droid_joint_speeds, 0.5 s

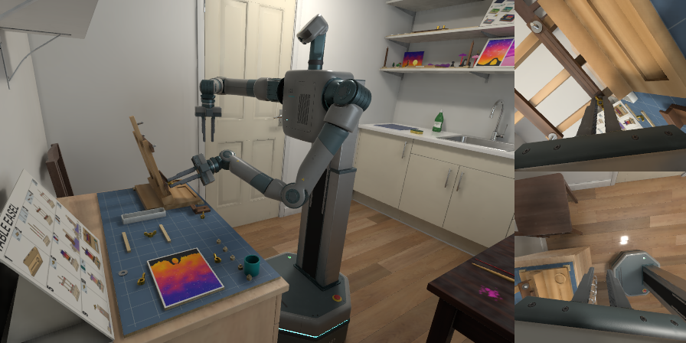R joints 90 78 -91 138 90 -90 -15, 392 -380 1016, 0 0 -100, -97 26 0, 30. L joints 21 -6 -55 95 -47 -69 118, 663 -108 909, 96 0 -28, -23 52 -82, 14. Torso joints 763. Base. Camera 950 983 1324, -51 -80 -31, -85 52 5

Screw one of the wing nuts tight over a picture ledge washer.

[0.00, 0.00, 0.00, 0.00, 0.00, 0.00, 0.00, 0.77, 0.43, 0.21, -0.54, 0.00, 0.32, -0.39, -1.70, 1.00, 0.001, 0.000, 0.000, 0.000]
